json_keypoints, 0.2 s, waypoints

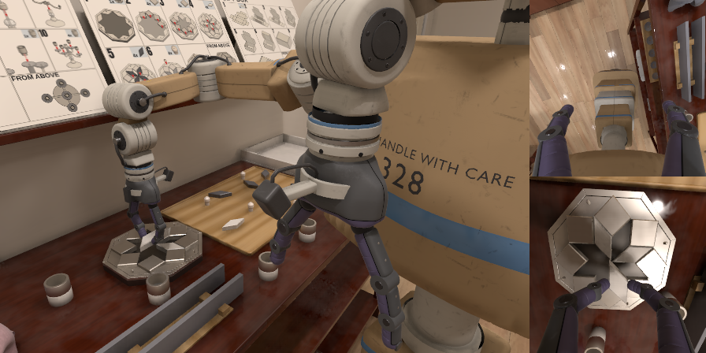R 278 -547 831, 0 0 -100, -26 96 0, 24, tips 0 -19 146, 0 21 146. L 284 -32 1032, 0 0 -100, 0 -100 0, 126, tips 0 75 146, 0 -74 147. Base. Camera 513 140 1276, -59 -70 -40, -77 64 1
{"right": {"points": [277.6, -546.4, 950.7, 283.7, -568.1, 830.8, 272.1, -525.5, 830.6], "thumb": [0.0, -19.4, 145.7], "index": [0.0, 21.4, 146.1]}, "left": {"points": [283.8, -32.0, 1152.4, 283.6, -104.8, 1032.3, 283.6, 41.3, 1032.6], "thumb": [0.0, 74.6, 146.0], "index": [0.0, -74.1, 146.5]}, "base": [0.0, 0.0, 0.000]}

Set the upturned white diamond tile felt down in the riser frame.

{"right": {"points": [287.1, -544.3, 942.7, 291.4, -559.1, 822.8, 283.8, -530.0, 822.7], "thumb": [0.0, -12.9, 143.7], "index": [0.0, 12.5, 143.6]}, "left": {"points": [283.6, -31.9, 1152.2, 283.5, -104.8, 1032.2, 283.5, 41.3, 1032.3]}, "base": [0.3, -0.5, 0.000]}
